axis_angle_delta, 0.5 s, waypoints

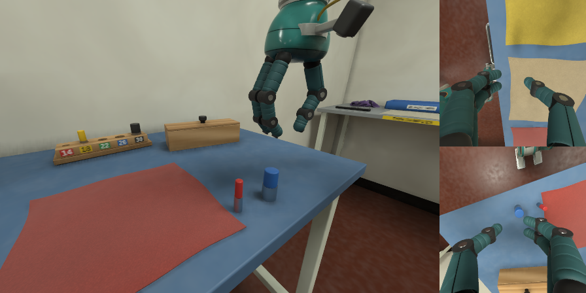R 356 -273 993, 1 0 -100, 18 98 0, 36, tips 0 -27 146, 12 26 147, -12 26 147. L 298 361 969, 0 3 -100, 100 0 0, 38, tips 0 28 146, 12 -27 147, -12 -27 146. Base. Head -31 20. Camera 186 -49 1051, 80 -49 -34, -52 -85 0

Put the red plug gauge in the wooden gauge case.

right position: 0.8 5.8 -1.8; rotation: 0.01 0.00 1.00 32.9; gripper: 3.6; thumb: 0.0 0.0 0.0; index: 0.0 0.0 0.0; middle: 0.0 0.0 0.0
left position: 0.0 0.0 0.0; gripper: 3.8; thumb: 0.0 0.1 0.0; index: 0.0 0.1 0.1; middle: 0.0 0.0 0.1
base: 0.0 0.0 0.0
